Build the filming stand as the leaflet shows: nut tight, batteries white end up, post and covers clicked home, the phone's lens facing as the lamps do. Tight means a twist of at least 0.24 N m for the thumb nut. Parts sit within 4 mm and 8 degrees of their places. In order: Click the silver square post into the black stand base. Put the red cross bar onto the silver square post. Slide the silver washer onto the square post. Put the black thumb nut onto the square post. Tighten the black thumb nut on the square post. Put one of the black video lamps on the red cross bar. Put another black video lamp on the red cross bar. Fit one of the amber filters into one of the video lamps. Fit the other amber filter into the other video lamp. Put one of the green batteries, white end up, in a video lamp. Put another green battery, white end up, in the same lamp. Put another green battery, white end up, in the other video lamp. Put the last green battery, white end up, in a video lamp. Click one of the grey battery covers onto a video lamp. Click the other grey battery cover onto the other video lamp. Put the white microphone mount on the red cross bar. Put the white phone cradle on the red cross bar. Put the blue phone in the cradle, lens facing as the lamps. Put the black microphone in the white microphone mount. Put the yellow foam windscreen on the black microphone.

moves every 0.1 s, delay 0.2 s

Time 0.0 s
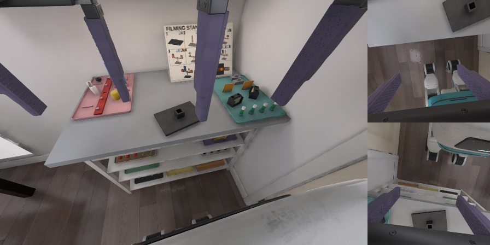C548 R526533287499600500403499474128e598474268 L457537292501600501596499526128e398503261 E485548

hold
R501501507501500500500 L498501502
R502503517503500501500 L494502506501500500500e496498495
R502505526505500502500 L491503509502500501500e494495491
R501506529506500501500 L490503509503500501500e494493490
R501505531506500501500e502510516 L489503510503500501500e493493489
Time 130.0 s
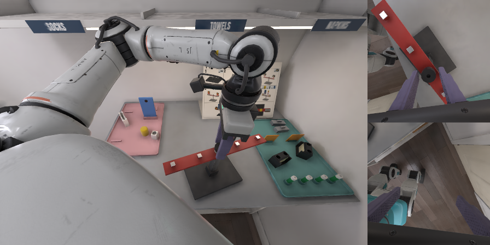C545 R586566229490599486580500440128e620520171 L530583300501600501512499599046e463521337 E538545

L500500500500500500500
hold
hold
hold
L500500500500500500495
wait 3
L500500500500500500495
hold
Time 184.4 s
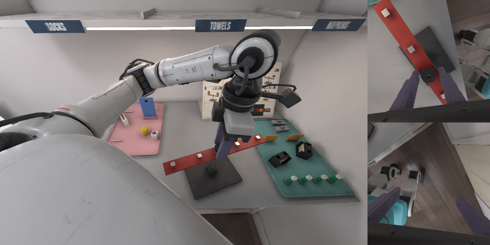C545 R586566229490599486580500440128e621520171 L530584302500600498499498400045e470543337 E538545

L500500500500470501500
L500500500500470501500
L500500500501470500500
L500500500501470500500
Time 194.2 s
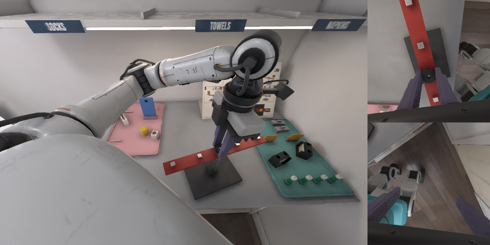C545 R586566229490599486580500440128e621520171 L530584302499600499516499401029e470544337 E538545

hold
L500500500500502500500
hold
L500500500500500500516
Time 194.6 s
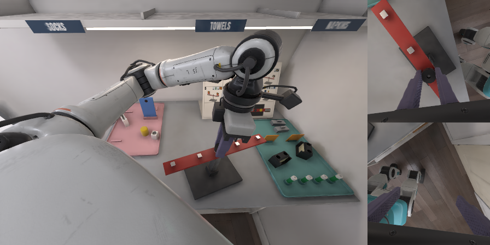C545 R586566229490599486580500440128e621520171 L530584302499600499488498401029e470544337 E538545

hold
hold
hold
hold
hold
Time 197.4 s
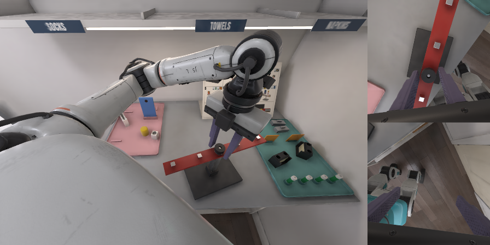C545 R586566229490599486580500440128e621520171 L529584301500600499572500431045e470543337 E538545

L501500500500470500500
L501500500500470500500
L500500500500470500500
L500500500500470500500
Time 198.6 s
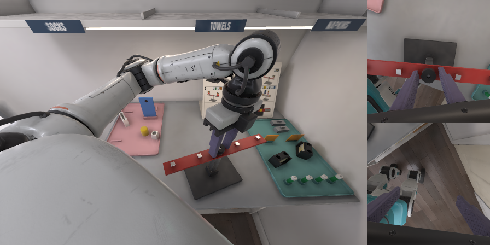C545 R586566229490599486580500440128e621520171 L529584301499600500581501559045e469541337 E538545

L500500500500470500500
L500500500500470500500
L500500500501470500500
L500500500501474500500
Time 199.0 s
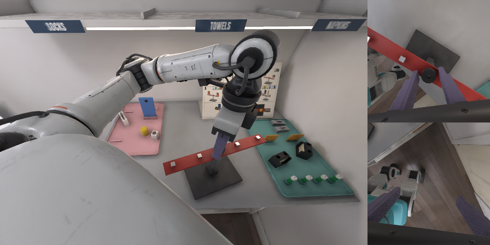C545 R586566229490599486580500440128e621520171 L529585300499600499546501589045e468540337 E538545

L500500499500486500500
hold
L500500500
hold
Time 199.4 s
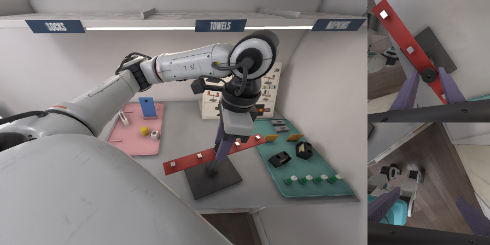C545 R586566229490599486580500440128e621520171 L530585300499600500512500599045e468540338 E538545

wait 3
L500500500500500500495
hold
hold
L500500500500500500495
hold
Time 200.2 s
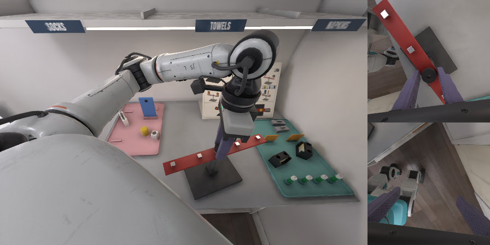C545 R586566229490599486580500440128e621520171 L530585300499600500512501599040e468540338 E538545

L500500500500500500495
hold
L500500500500500500495
hold
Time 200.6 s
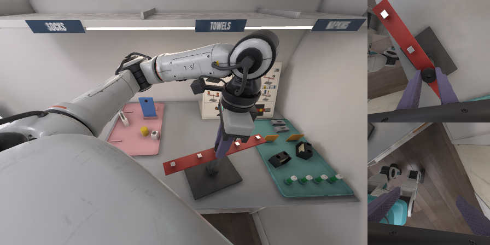C545 R586566229490599486580500440128e621520171 L530585300499600500512501599030e468540338 E538545

L500500500
hold
L500500500500500500495
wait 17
L500500500500506500500
L500500500500522500500
L500500500499534500500
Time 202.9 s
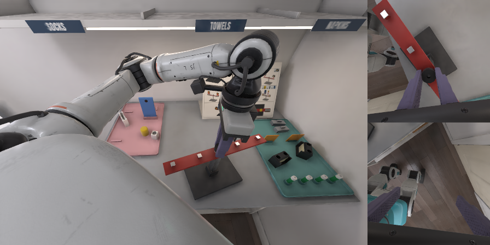C545 R586566229490599486580500440128e621520171 L530585300499600500513500599029e468540337 E538545

L500500500499538500500
L500500500499539500500
L500500500499539500500
L500500500499539500500
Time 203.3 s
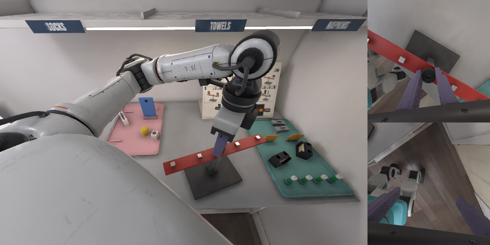C545 R586566229490599486580500440128e621520171 L529585300499600500560501580029e469540337 E538545

L500500500499539500500
L500500500499539500500
L500500500499539500500
L500500500499539500500
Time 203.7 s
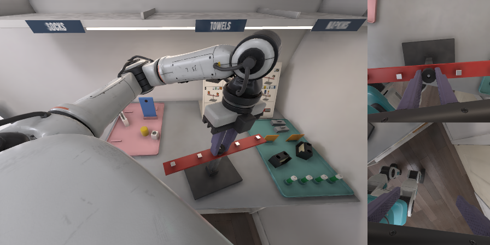C545 R586566229490599486580500440128e621520171 L529585301499600500597501526029e469542337 E538545

L500500500499539500500
L500500500499539500500
L500500500499539500500
L500500500499539499500
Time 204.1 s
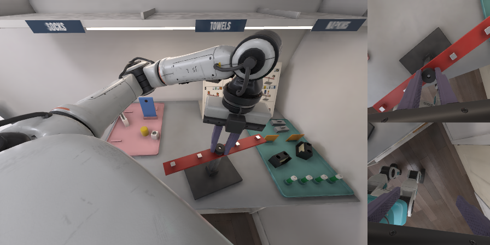C545 R586566229490599486580500440128e621520171 L529585301499600499596500474029e470543337 E538545

L500500500499539499500
L500500500499539500500
L500500500500539500500
L500500500499539499500
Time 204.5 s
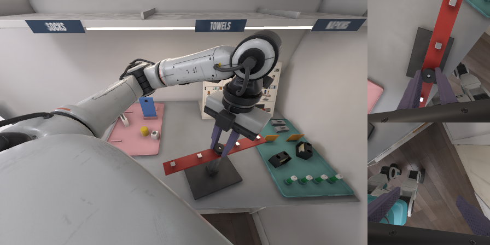C545 R586566229490599486580500440128e621520171 L529585301499600499559500419029e470544337 E538545

L500500500499539499500
L500500500499539499500
L500500500499533499500
L500500500500518500500
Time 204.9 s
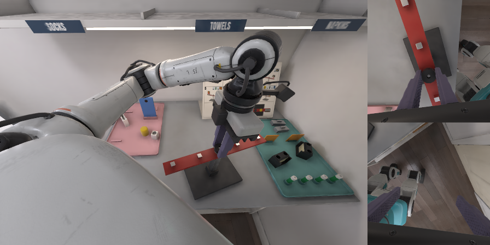C545 R586566229490599486580500440128e620520171 L530585302499600499511499401029e470544337 E538545

L500500500500505500500
hold
hold
L500500500500500500516
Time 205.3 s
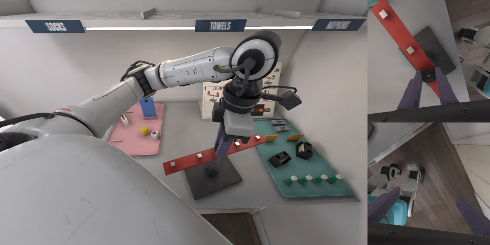C545 R586566229490599486580500440128e621520171 L530585302499600499488499401029e471545337 E538545

hold
hold
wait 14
L500500500500495500500
L500500500500483500500
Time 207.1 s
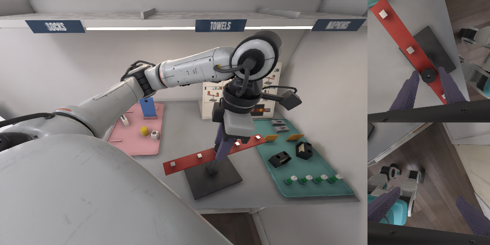C545 R586566229490599486580500440128e621520171 L530585302499600499488499401045e471545337 E538545

L500500500500474500500
L500500500500470500500
L500500500500470501500
L500500500500470501500
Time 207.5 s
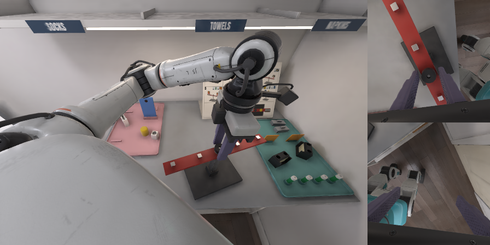C545 R586566229490599486580500440128e621520171 L530585302499600499510499401045e470544337 E538545

L500500500500470500500
L500500500501470500500
L499500500501470500500
L500500500500470500500
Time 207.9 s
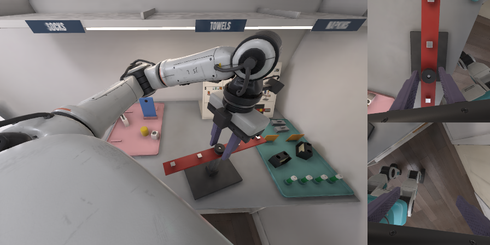C545 R586566229490599486580500440128e620520171 L529585301499600499554499416045e470544337 E538545

L500500500500470501500
L500500500500469501500
L500500500500470500500
L500500500500470500500
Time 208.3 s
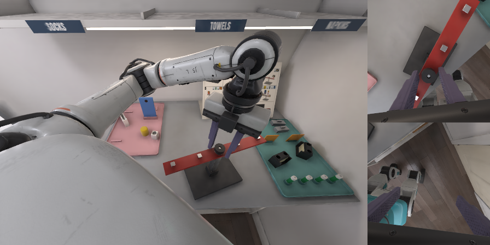C545 R586566229490599486580500440128e621520171 L529585301499600499586500449045e470543337 E538545

L500500500500470500500
L500500500500470500500
L500500500500470500500
L500500500500470500500
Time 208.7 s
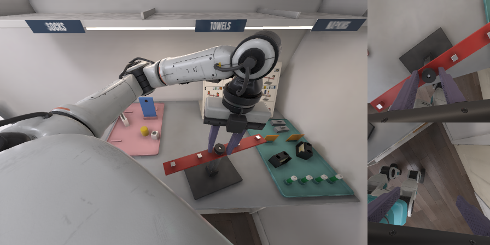C545 R586566229490599486580500440128e621520171 L529585301499600499600501493045e470543337 E538545

L500500500501470500500
L500500500501470501500
L500500500500470501500
L500500500500470500500
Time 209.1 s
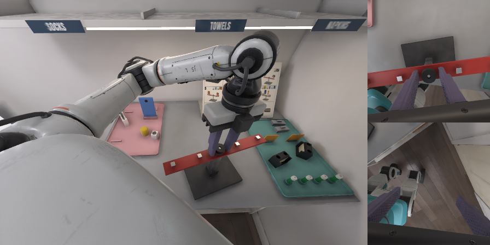C545 R586566229490599486580500440128e621520171 L529585301500600499592501538045e469542337 E538545

L500500500500469500500
L500500499500470500500
L500500499500470500500
L500500500500470500500
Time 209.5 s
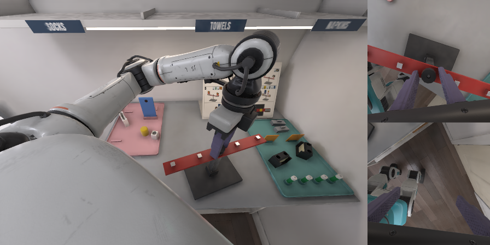C545 R586566229490599486580500440128e621520171 L529585300499600499565501576045e469541337 E538545

L500500500500470500500
L501500500500475500500
L501500501501486500500
hold
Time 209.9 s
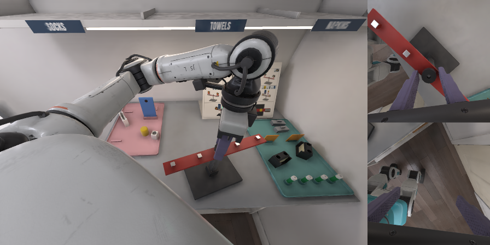C545 R586566229490599486580500440128e621520171 L529585300499600499524501597045e468541337 E538545

hold
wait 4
L499500499499500500495
hold
L500500500
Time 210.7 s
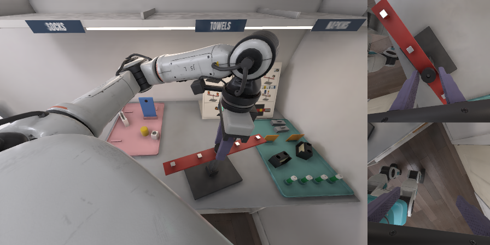C545 R586566229490599486580500440128e621520171 L530585300500600500512500599045e468540337 E538545

hold
L500500500501500500495
hold
L500500500500500500495
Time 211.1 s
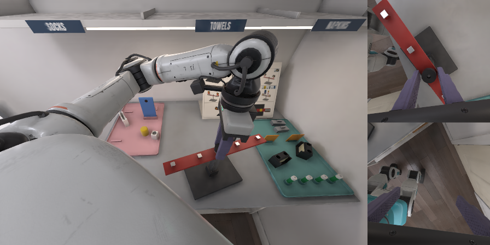C545 R586566229490599486580500440128e621520171 L530585300500600499512501599040e468540338 E538545

hold
L500500500500500500495
hold
L500500500500500500495
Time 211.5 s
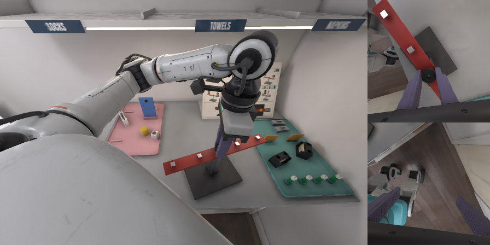C545 R586566229490599486580500440128e621520171 L530585300500600499512501599030e468540337 E538545

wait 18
L500500500500506500500
L500500500500522500500
L500500500500535500500
L500500500499538500500
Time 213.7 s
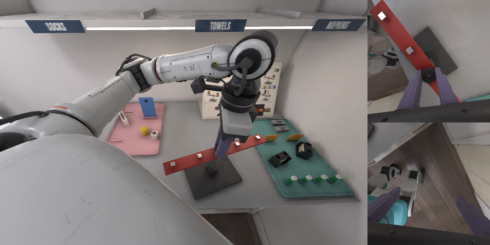C545 R586566229490599486580500440128e621520171 L529585300500600499520501598029e468540337 E538545

L500500500499539500500
L500500500499539500500
L500500500499539500500
L500500500499539500500
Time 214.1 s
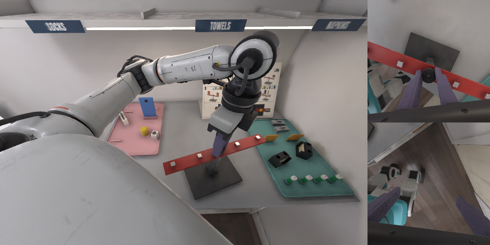C545 R586566229490599486580500440128e621520171 L529585301499600500571501570029e469541337 E538545

L500500500499540500500
L500500500500536500500
L500500500500486500500
L500500500500472500495
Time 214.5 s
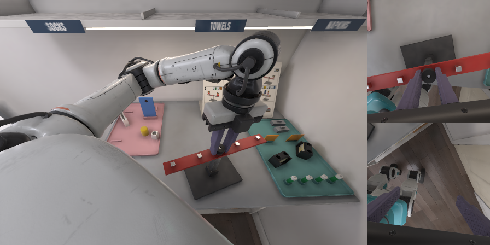C545 R586566229490599486580500440128e621520171 L529585301499600499598501520031e469542337 E538545

hold
L500500500500500500495
hold
L500500500500500500516
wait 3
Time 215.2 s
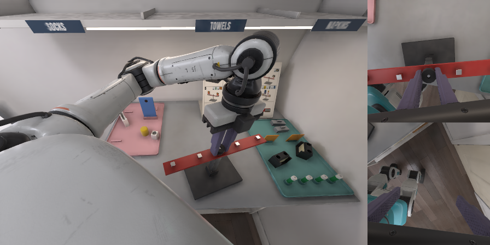C545 R586566229490599486580500440128e621520171 L529585301500600499593501538029e469542337 E538545

hold
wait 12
L500500500500494500500
L500500500500482500500
L500500500500473500500
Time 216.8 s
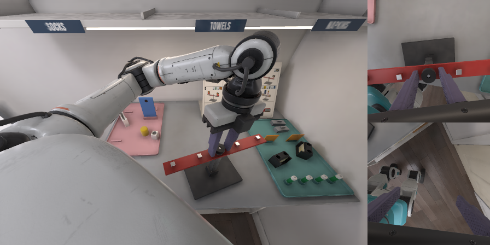C545 R586566229490599486580500440128e621520171 L529585301500600499593501538045e469542337 E538545

L500500500500470500500
L500500500500470501500
L500500500500470501500
L500500499501470500500
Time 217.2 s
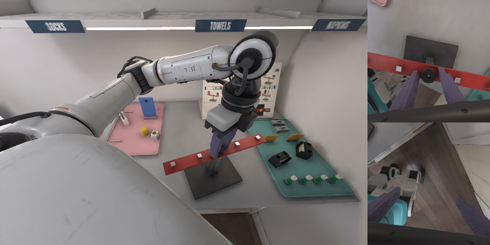C545 R586566229490599486580500440128e621520171 L529585300500600499573501568045e469542337 E538545

L500500499501470500500
L500500500500470500500
L500500500500475500500
L500500500500488500500
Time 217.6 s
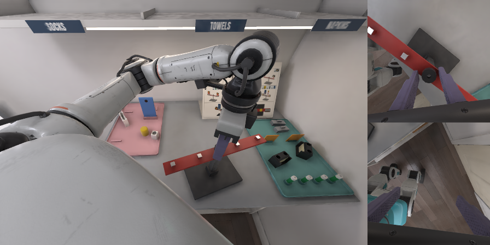C545 R586566229490599486580500440128e621520171 L529585300499600500535500594045e469541337 E538545

hold
L500500500500500500500
hold
hold
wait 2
